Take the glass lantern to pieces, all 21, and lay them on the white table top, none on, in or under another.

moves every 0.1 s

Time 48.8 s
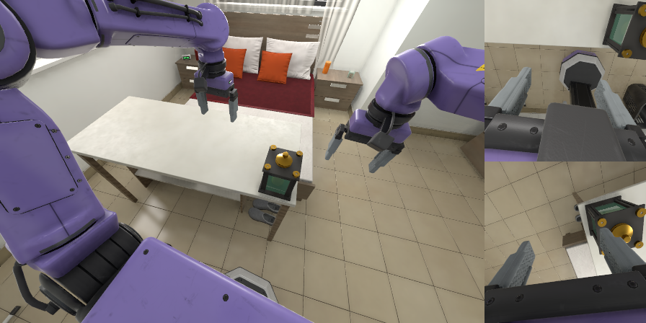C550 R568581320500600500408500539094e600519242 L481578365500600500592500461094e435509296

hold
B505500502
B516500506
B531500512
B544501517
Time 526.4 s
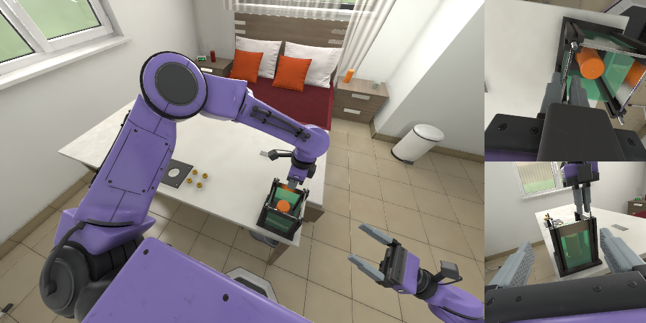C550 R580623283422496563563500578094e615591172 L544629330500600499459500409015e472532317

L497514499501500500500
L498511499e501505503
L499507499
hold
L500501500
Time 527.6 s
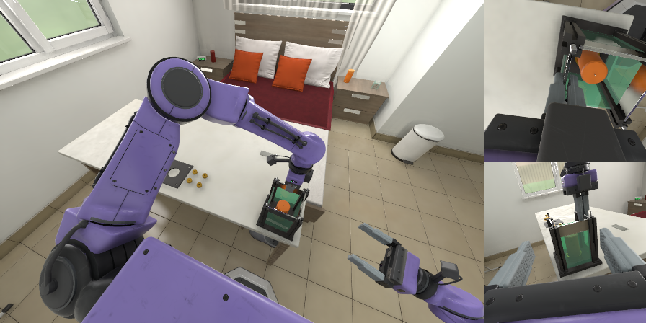C550 R580623283422497563563500578094e615591172 L544633330500600500459500409008e473534318

L499500500500501500497
hold
hold
hold
L500500500500500500497
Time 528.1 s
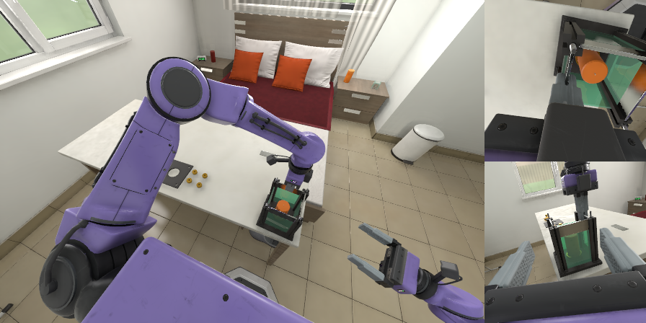C550 R580623283422496563563500578094e615591172 L543633330500600500458500409003e472534318

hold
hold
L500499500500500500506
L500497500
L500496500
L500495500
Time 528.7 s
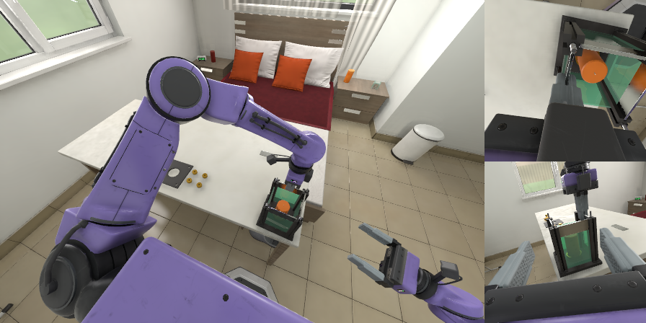C550 R580623283422496563563500578094e615591172 L544633330500600500458500409003e472534318

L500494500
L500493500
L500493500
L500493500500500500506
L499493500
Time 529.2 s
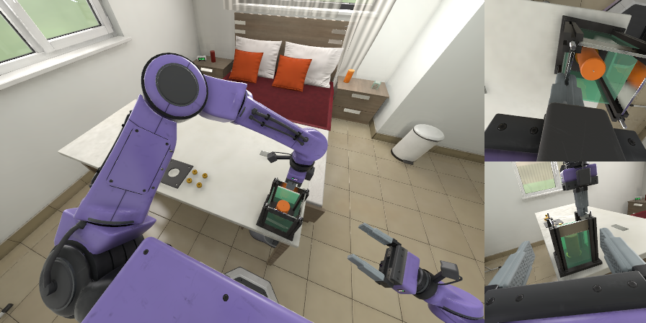C550 R580623283422496563563500578094e615591172 L544630330500600500458500409004e472533317

L500493500500500501506
L500493500
L501493500
L500493500
L500493500
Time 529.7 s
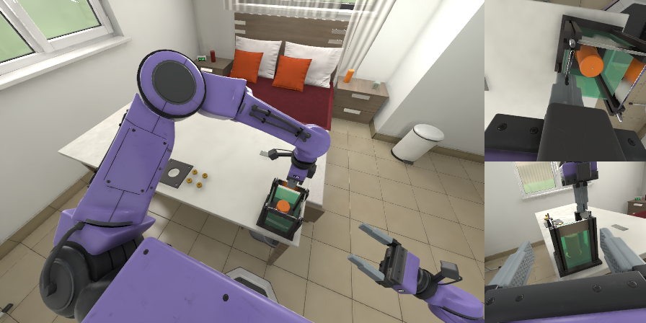C550 R580623283422496563563500578094e615591172 L544627330499600500458500409003e471532316

L499493500
L499493500
L499493500
L499494500
L500495500
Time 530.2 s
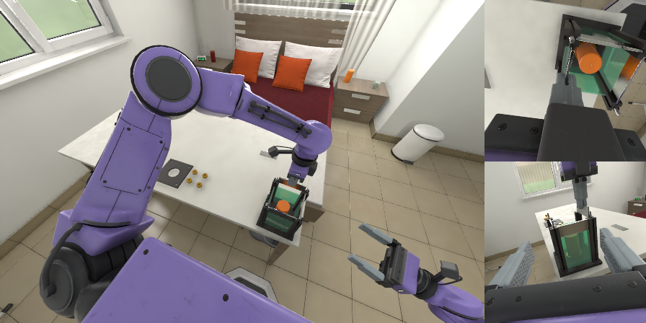C550 R580623283422496563563500578094e615591172 L543624330500600500458500409003e470530316

L500497500
hold
hold
L500493500
L498487502
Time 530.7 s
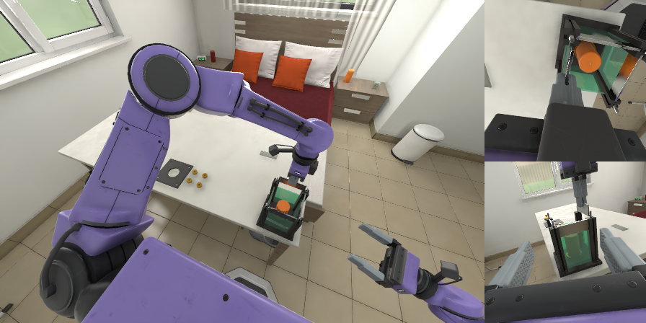C550 R580623283422497563563500578094e615591172 L543623330499600500458500409003e470530315

L493483514503499498500
L486484528507499497500
L480489542510499496500
L477496549512499495500e475496505
L476500554513499494500
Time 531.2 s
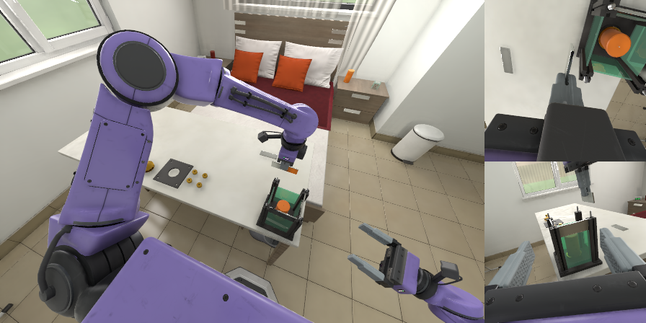C550 R580623283422496563563500578094e615591172 L536617345505599513460514409003e462526316

L476502555514499494500
L476502556514499495500
L475502556514499495500
L475504555514499494500
L474508554514499494500e482506508
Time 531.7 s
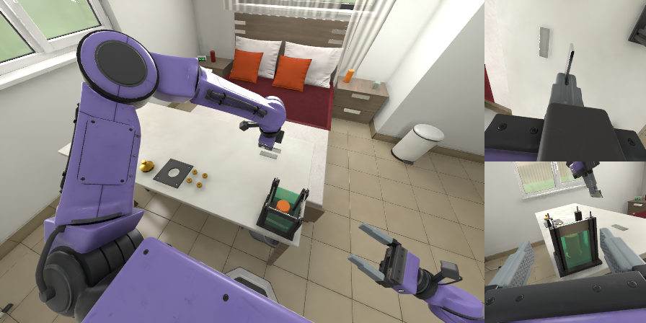C550 R580623283422496563563500578094e615591172 L525618370513593533464536414003e453527318

L476516551513499494500
L478523549512499495500
L480530546512499495500
L481533544512499495500
L483536543511499495500e511520511
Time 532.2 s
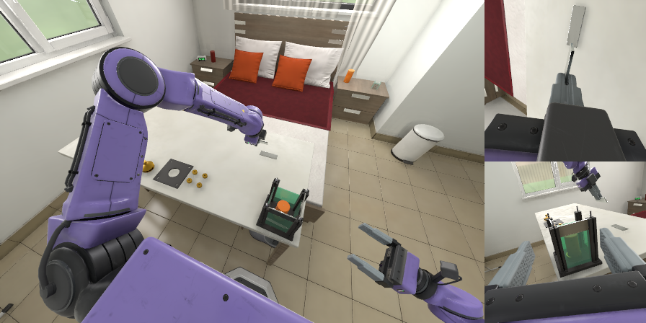C550 R580623283423497563563500578094e615591172 L515630392520585550468553422003e451533323

L484536543511499496500e514524512
L484536543511500496500e513528513
L484535542511500495500e505534515
L484537537510500495500e492544519
L486540531509499496500
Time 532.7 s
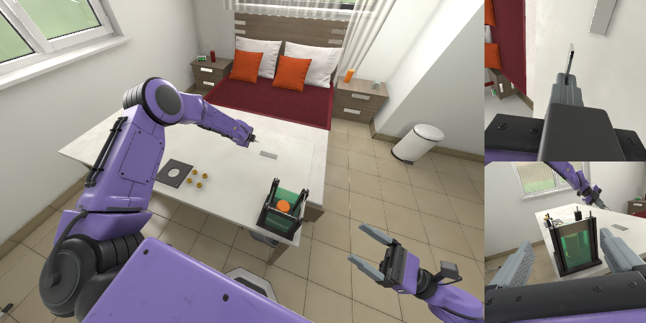C550 R580623283423497563563500578094e615591172 L508647410524574562473567431003e454547329

L491544522507499497500
L495545513
L499538506
L500527502
L501514500
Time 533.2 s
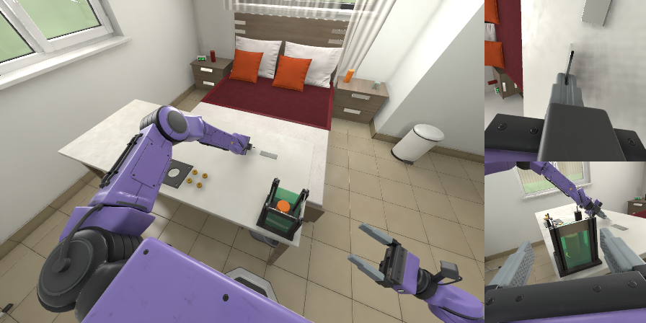C550 R580623283422497563563500578094e615591172 L506663415525571566474570434003e451566334

hold
hold
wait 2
L501501500
hold
L501502500
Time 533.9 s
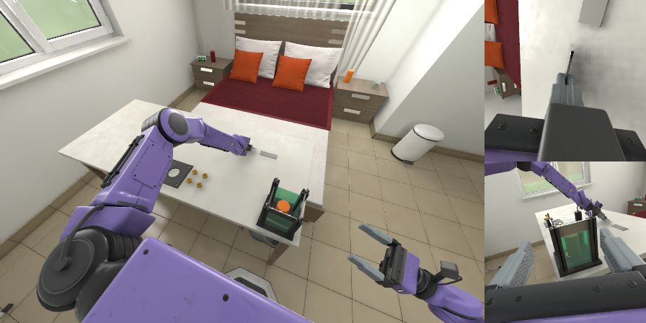C550 R580623283422497563563500578094e615591172 L507664415525571566475571434003e451567334

L500503500
L500503500
L500503500
L500503500
L501504500
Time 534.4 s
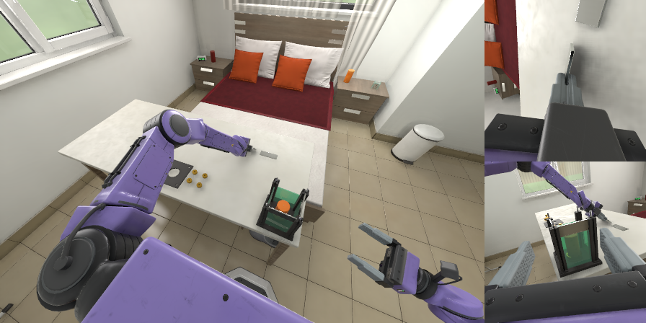C550 R580623283422497563563500578094e615591172 L507666415525571566475571434003e452569334

L501503501
L501503501
L500504500
L500500500
hold
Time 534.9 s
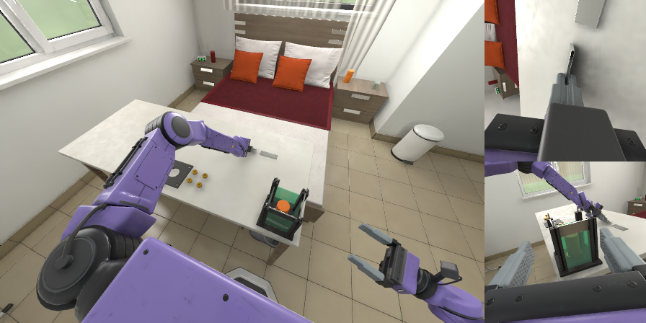C550 R580623283422496563563500578094e615591173 L507666416525570566475571434003e452570335

hold
hold
L500500499
hold
L500500499500500500514
L500500500500500500511
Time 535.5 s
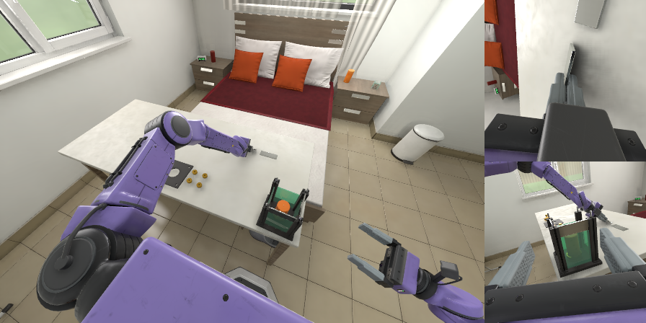C550 R580623283422497563563500578094e615591172 L507666415525571566475571434017e452569334

hold
hold
hold
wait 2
L499500499
L499499498
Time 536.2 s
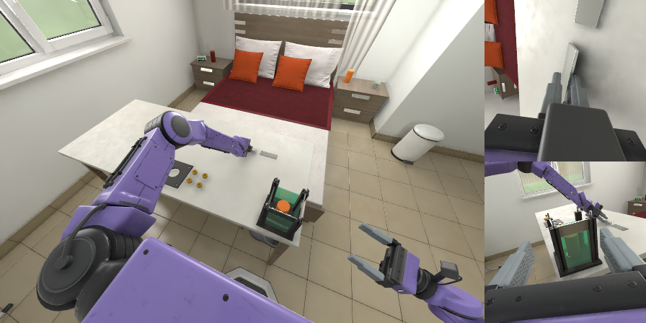C550 R580623283422497563563500578094e615591172 L507666415525571566475571434014e452569334

L498499496
L498499495
L497499494
L497499493
L496499493
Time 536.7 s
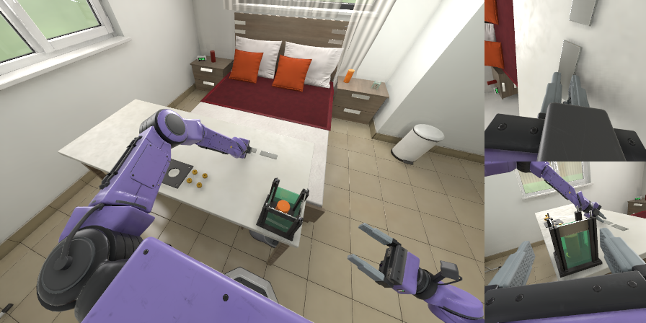C550 R580623283422496563563500578094e615591172 L506666413525571566475571434014e449568334

L496500493
L497500493
L498500492
L498500492
L498500493
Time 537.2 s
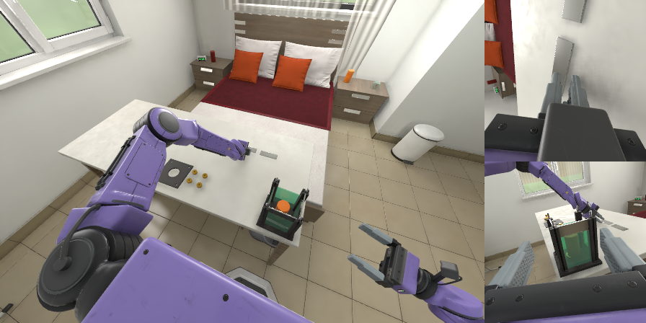C550 R580623283422496563563500578094e615591172 L505666409525571566475571434014e446567334

L498500495
L498500497
hold
L500501499
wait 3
L500493500
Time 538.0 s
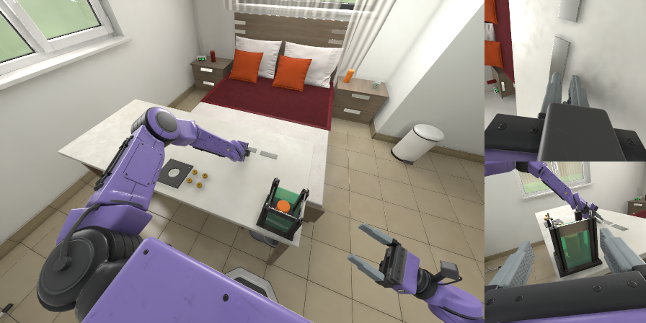C550 R580623283422497563563500578094e615591172 L504666408525571566475571434014e445567334

L500484500
L500469498
L501457494499501500500
L504452484495501502500
L506453472491501504504
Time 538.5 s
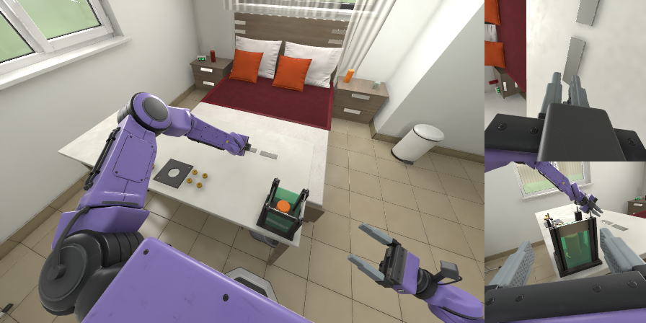C550 R580623283422496563563500578094e615591172 L505652406526572564474569433014e443555332

L506457461488501506500
L505461455487501506506e517443473
L505464452486500506500e506453474
L506465450485501506500e492466479
L507464448485501507500e483474483
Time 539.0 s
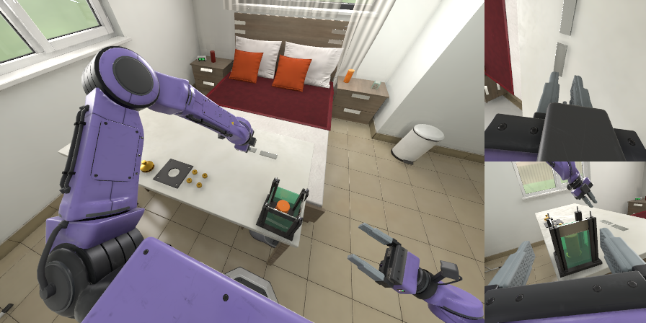C550 R580623283422496563563500578094e615591172 L507634387520585549468553422020e447531322

L508463447485502507503
L509465446485501507500
L509468445485501506500
L511478444487501505500
L513487443488501505500
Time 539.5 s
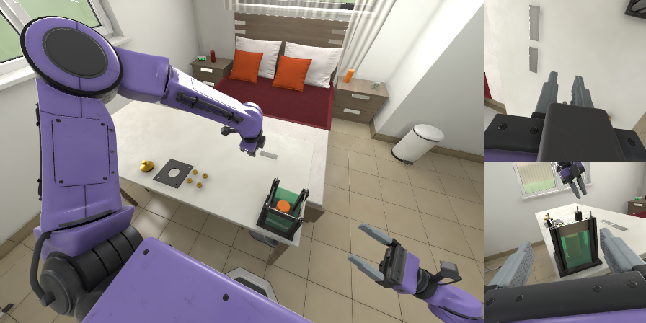C550 R580623283422496563563500578094e615591172 L512620363512595530463532413023e441522315

L516493443489501505500
L519495442490501504500e513492491
L520497442491501504500e515493492
L520499441491501504500
L521500441491501504500
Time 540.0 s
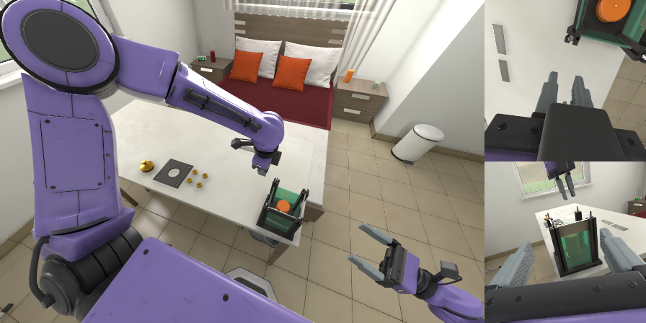C550 R580623283422496563563500578094e615591172 L519617339507598517460519410023e448518310

L522500441491501503500
L523499442491501503500
L523500443491501503500
L520510450493501503500
L516522459494500502500
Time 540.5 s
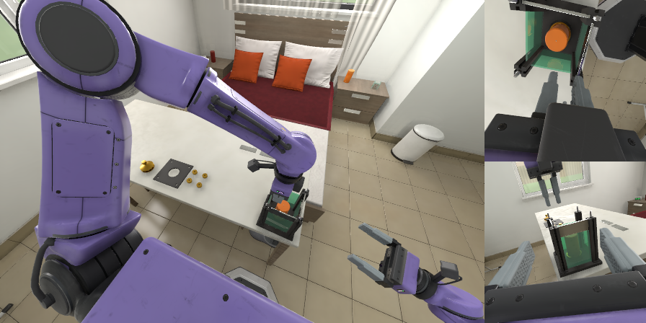C550 R580623283422496563563500578094e615591172 L529618312501600504458504409023e459516306

L510526474496500501500e524511504
L505523487
L502514496
hold
hold
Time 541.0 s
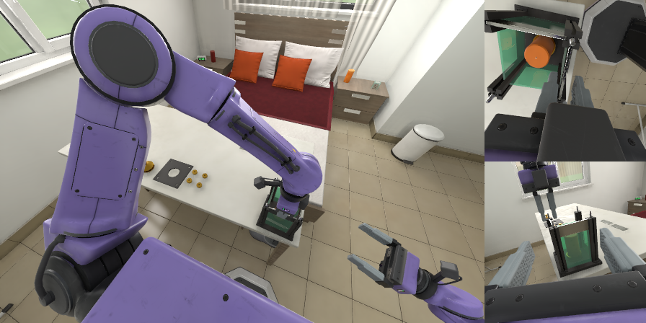C550 R580623283422497563563500578094e615591172 L532627305500600500458500409023e466519307

hold
hold
L500501500
L500504500500500500497
L500507500500500501497
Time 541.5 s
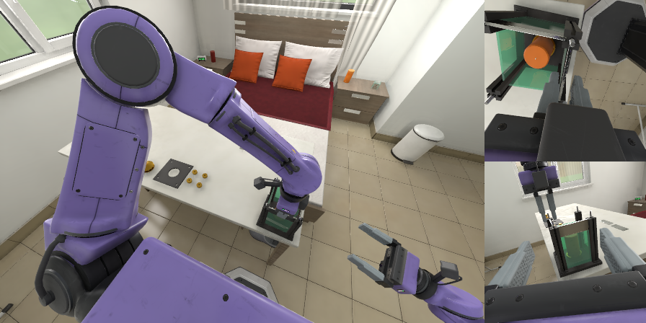C550 R580623283422497563563500578094e615591172 L532628305500600500458500409020e467519307

L500510501500500501497
L500511501
L500511501500500500497
L500509501
L500506501
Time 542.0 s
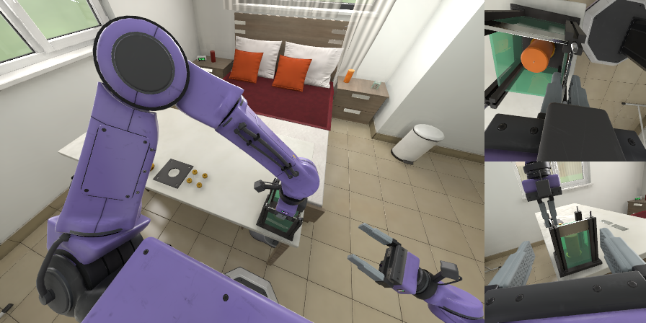C550 R580623283422497563563500578094e615591172 L532632305500600500458500409014e470521308

L500503500
hold
hold
hold
L500500500500500500496
hold
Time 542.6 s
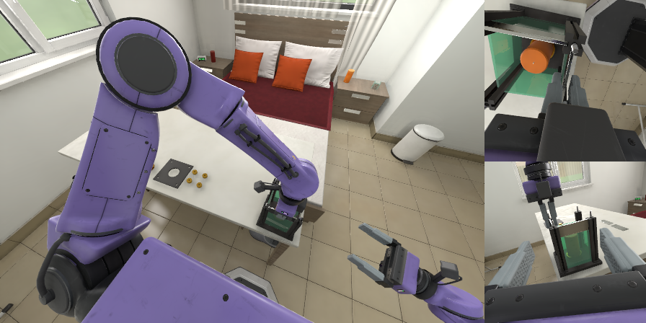C550 R580623283422497563563500578094e615591172 L532633305500600500458500409010e470522308

L500500500500500500497
hold
L500500500500500500497
hold
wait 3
L500499501500500500505
